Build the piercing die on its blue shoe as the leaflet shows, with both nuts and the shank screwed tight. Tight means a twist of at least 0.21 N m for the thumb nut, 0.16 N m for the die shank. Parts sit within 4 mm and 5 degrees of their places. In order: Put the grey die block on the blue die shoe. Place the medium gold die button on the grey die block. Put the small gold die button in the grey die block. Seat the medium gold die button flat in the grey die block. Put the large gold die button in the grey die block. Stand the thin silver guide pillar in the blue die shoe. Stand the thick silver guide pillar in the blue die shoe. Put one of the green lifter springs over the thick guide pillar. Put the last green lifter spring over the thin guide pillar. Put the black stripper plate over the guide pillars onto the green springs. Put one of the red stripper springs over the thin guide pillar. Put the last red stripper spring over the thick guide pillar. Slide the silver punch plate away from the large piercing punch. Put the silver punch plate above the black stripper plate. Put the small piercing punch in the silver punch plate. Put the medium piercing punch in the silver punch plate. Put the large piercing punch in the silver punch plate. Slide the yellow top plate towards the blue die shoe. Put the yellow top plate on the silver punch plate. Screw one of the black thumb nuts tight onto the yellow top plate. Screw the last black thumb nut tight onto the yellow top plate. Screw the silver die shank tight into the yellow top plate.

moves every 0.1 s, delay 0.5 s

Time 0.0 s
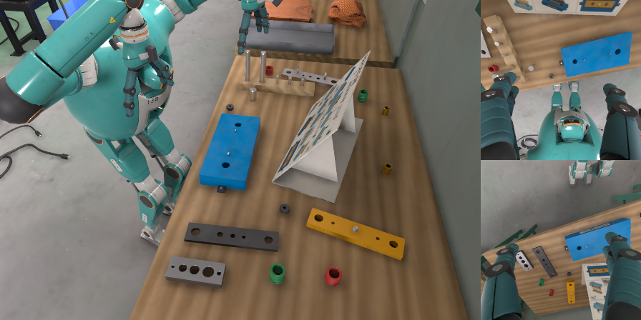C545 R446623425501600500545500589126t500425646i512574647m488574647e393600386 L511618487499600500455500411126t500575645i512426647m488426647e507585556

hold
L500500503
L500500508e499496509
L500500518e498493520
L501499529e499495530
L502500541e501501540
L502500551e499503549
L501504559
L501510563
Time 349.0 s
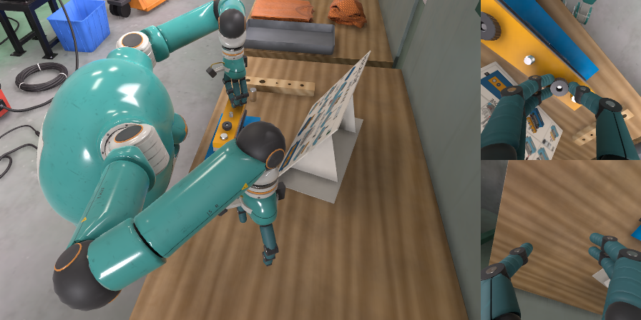C545 R511646338501600500467500594086t500448645i512551647m488551647e451615303 L497656464499600500452500587021t500519646i512482647m488480647e489617536

L499500500499445500500
L500500499499444500500e493485501
L500500499499444500500
L500500499499444500500
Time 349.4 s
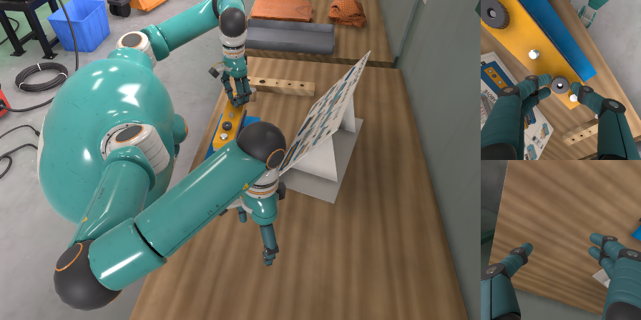C545 R511646338501600500466500594086t500448645i512551647m488551647e451616303 L498655464500600500429500570032t500525646i512476647m488476647e487611536

L500500499500444500500e493484500
L500500500500444500500
L501499500499444500500
L501500500499444500500
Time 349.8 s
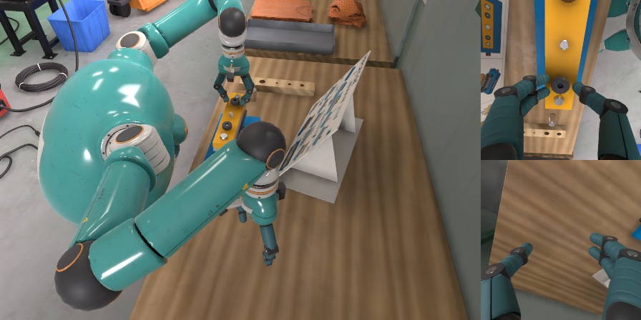C545 R511646338501600500466500594086t500448645i512551647m488551647e451616303 L497655464500600499400500495034t500526646i512475647m488476647e484605537

L501500500499444500500
L500500499500444500500
L500500500500443500500
L501500500500443500500e493485496
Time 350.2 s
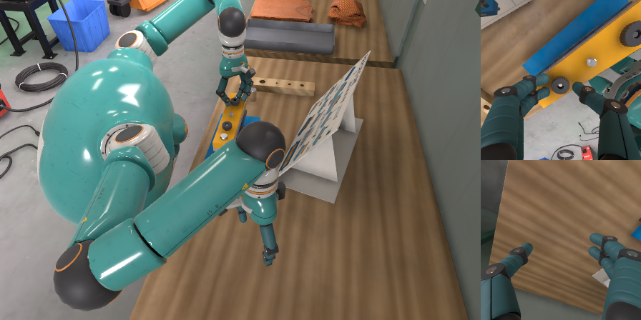C545 R511646338501600500467500594086t500448645i512551647m488551647e451616303 L497655464500600499437499422034t500526646i512475647m488476647e482599537

L501500500499444500500
L501499500499444499500
L500500501500444500500e492485496
L500500501500444500500
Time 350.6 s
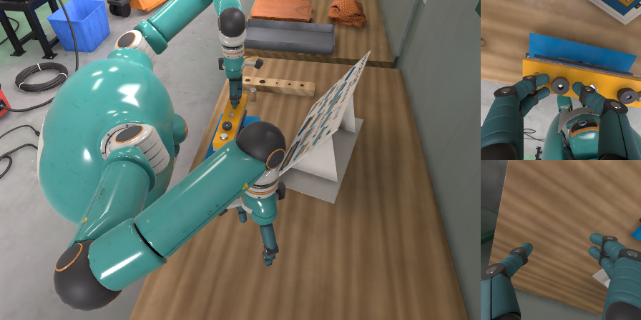C545 R511646338501600500467500594086t500448645i512551647m488551647e451616303 L498655464500600499506499400034t500526646i512475647m488476647e480596536

L500500500500444500500
L500500500499444500500e491486494
L500499501499444499500
L500499501500444500500
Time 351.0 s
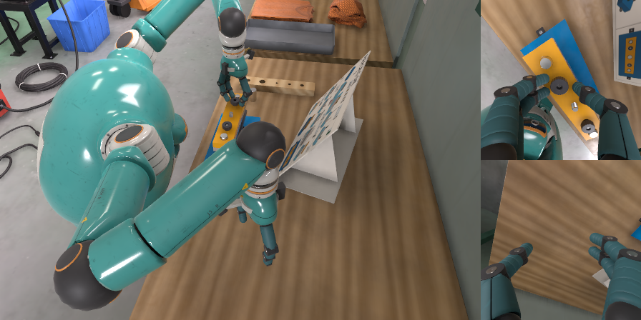C545 R511646338501600500467500594086t500448645i512551647m488551647e451616303 L498655464501600500585499447034t500526646i512475647m488476647e476588535

L500500501500444500500
L500502501500444500500e499497498
L499502500499444500500
L499502500499447500500
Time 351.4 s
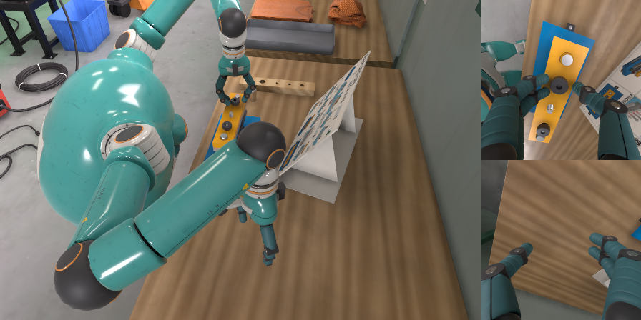C545 R511646338501600500466500594086t500448645i512551647m488551647e451616303 L498655464501600500596499528034t500526646i512475647m488476647e472582532

L499500500500467500500
L500500500500488500500
hold
hold
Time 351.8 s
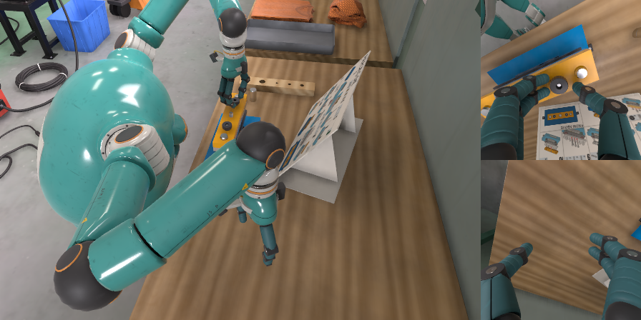C545 R511646338501600500467500594086t500448645i512551647m488551647e451616303 L498655464500600501543500590034t500526646i512475647m488476647e471579531

hold
hold
hold
L499501501500502500500t500495500i500506500m500506500
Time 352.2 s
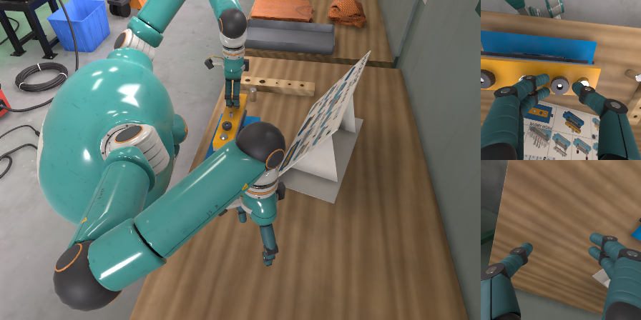C545 R511646338501600500467500594086t500448645i512551647m488551647e451616303 L498655464499600501515499599033t500526646i512475647m488476647e469577530

L499503501500505500500
L500502500500512500500t500495500i500506500m500506500
L500501500499521500500t500495500i500506500m500506500
L500500500500535500500t500499500i500501500m500502500
L500500500501548500500t500488495i500510496m500510496
L500500500501554501500t500477489i500518492m500518492
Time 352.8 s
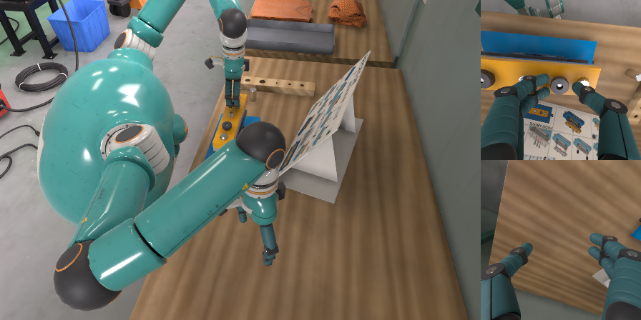C545 R511646338501600500467500594086t500448645i512551647m488551647e451616303 L498656464499600501517499599029t500524646i512477647m488478647e470578530

L500500500500556501500t500473486i500522490m500522490
L500500500500556500500e507512504
L499499500501556500500t500472486i500522491m500522490
L499499500501556500500t500472485i500523490m500523490
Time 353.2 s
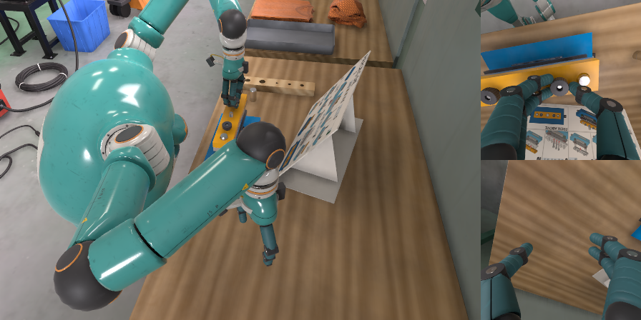C545 R511646338501600500467500594086t500448645i512551647m488551647e451616303 L498656464500600500555500583022t500520646i512481647m488482647e472582532

L499499500500555500500t500471485
L499499501500555500500e506512503
L499499501501556500500
L499499501501556500500
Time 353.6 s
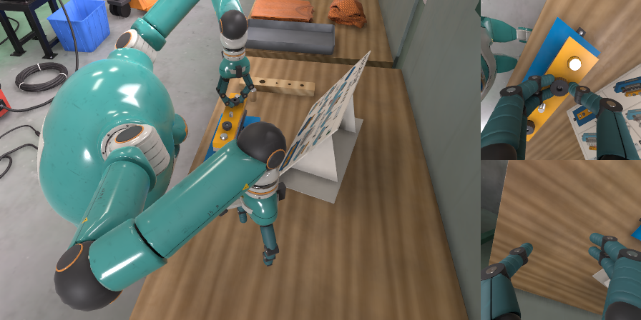C545 R511646338501600500466500594086t500448645i512551647m488551647e451616303 L498656464500600500599500515018t500518644i512483646m488483646e476588534

L499499501500556500500e505512503
L499499501500556500500
L499499501501556499500
L499499501501556499500
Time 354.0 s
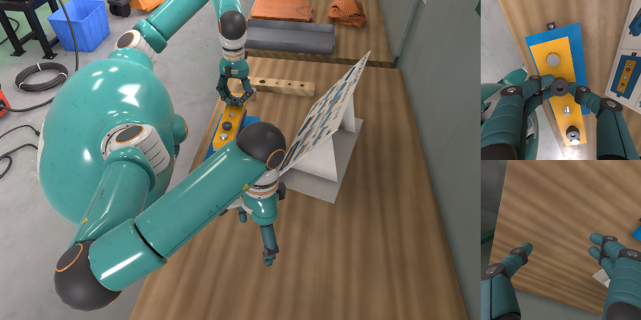C545 R511646338501600500467500594086t500448645i512551647m488551647e451616303 L498656464500600500578500437017t500518644i512483646m488484646e480594536

L500499501501556500500e505512502
L500499501500556500500t500472486i500522491
L500499501500556500500
L500499501501556500500e505511499
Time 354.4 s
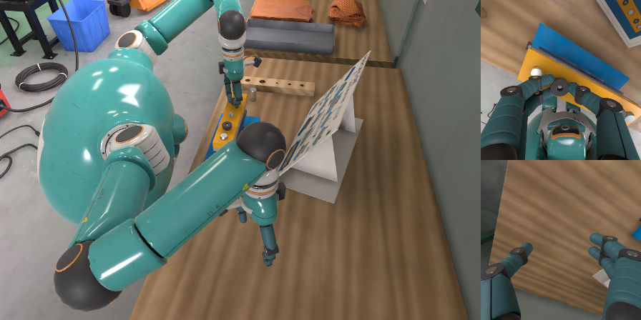C545 R511646338501600500466500594086t500448645i512551647m488551647e451616303 L497656464501600500506500400017t500518644i512483646m488484646e482600537

L500499501501556500500
L500499501501556500500
L500499501500556500500
L500499501500556500500t500473487i500522491m500521491e504512500
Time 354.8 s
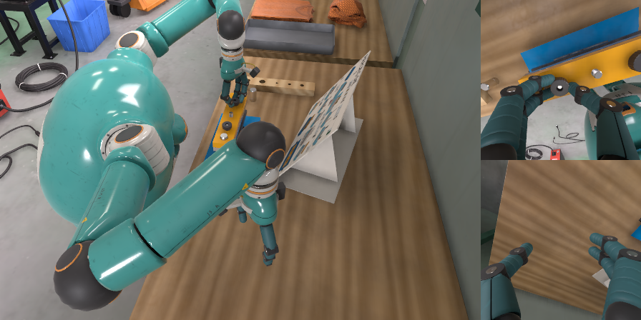C545 R511646338501600500467500594086t500448645i512551647m488551647e451616303 L497656464501600499429500429017t500518644i512483646m488484646e485607537

L501499501501555500500e502504499
L501499500501555500500e500498499
L500499500500552500500
L500499500500533500500
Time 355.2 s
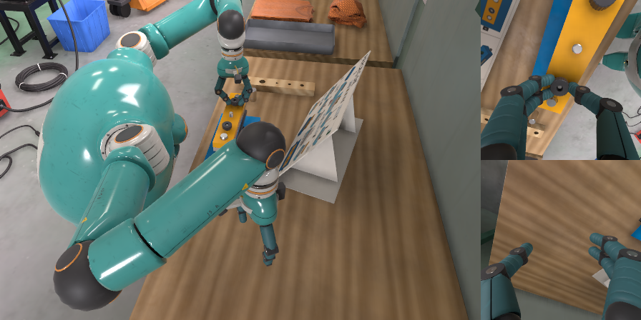C545 R511646338501600500467500594086t500448645i512551647m488551647e451616303 L497656464500600499400500505017t500518644i512483646m488484646e487613537

L500499500500512500500t500477489i500519492m500519492
Lt500480491i500517493m500517493
L500499500500500500500t500483493i500514495m500514495
Lt500487495i500511496m500511496
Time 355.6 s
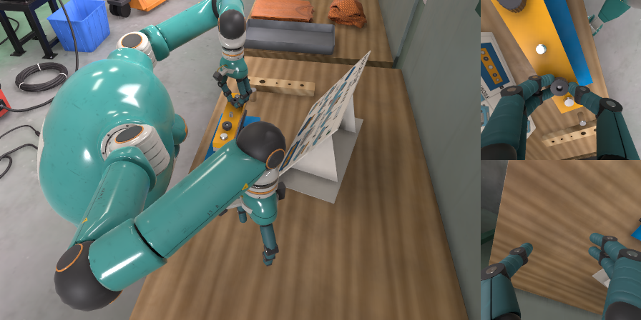C545 R511646338501600500467500594086t500448645i512551647m488551647e451615303 L497656465500600499436500577017t500518645i512483646m488484646e488615537

L500497500t500495499i500504499m500504499
L499496500501500500500t500501500i500499500m500499500
Lt500502500i500498500m500498500
L500497500500499500500t500503499i500497499m500497499
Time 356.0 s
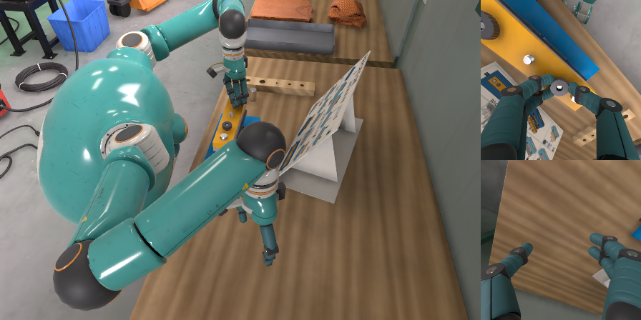C545 R511646338501600500466500594086t500448645i512551647m488551647e451615303 L497656465500600499452501588018t500518645i512483646m488483646e488616537

L500497499500492500500t500504499i500497499m500497499
L499497499500483500500t500505500i500495500m500494500
L499499500500467501500m500495500e496489501
L500500500500452501500m500497500
L500500500500445500500
